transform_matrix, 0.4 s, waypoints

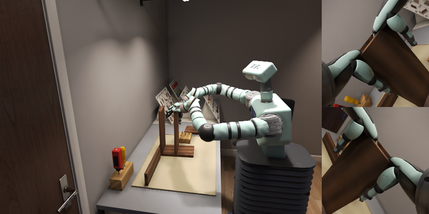R 597 -119 268, 29 14 -95, 85 41 32, 81, tips 12 -11 103, 18 89 104, 3 89 106. L 593 -33 268, 29 -12 -95, -88 35 -31, 81, tips 12 10 103, 18 -88 105, 3 -90 106. Base. Camera 349 1390 821, 21 -93 -31, -98 -21 -4
right matrix: -0.439 0.851 0.288 0.597 0.899 0.414 0.144 -0.119 0.003 0.322 -0.947 0.268; gripper: 0.081; thumb: 0.012 -0.011 0.103; index: 0.018 0.089 0.104; middle: 0.003 0.089 0.106
left matrix: -0.366 -0.884 0.292 0.593 -0.930 0.347 -0.119 -0.033 0.004 -0.315 -0.949 0.268; gripper: 0.081; thumb: 0.012 0.010 0.103; index: 0.018 -0.088 0.105; middle: 0.003 -0.090 0.106
base: 0.000 0.000 0.000

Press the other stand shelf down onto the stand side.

right matrix: -0.438 0.854 0.281 0.602 0.899 0.417 0.137 -0.119 -0.001 0.313 -0.950 0.250; thumb: 0.013 -0.011 0.104; index: 0.017 0.090 0.104; middle: 0.003 0.090 0.106
left matrix: -0.367 -0.884 0.288 0.598 -0.930 0.349 -0.115 -0.033 0.001 -0.310 -0.951 0.249; thumb: 0.013 0.010 0.104; index: 0.019 -0.091 0.103; middle: 0.004 -0.090 0.106
